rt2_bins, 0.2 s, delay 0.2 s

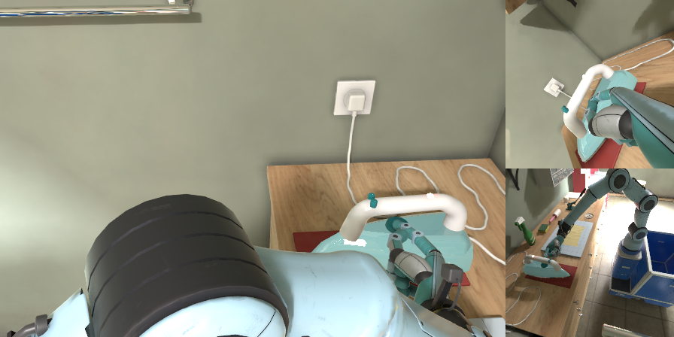R 753 435 96, -62 76 -18, 78 58 -21, 0, tips 39 93 112, 34 131 145, 6 48 76, -12 45 70, -26 44 65. Camera 515 -120 680, 5 80 -60, 100 -6 0

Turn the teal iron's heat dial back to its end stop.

0 126 131 128 128 128 128 255 128 128 128 128 128 128 128 128 128 128 128 128 128 128 128
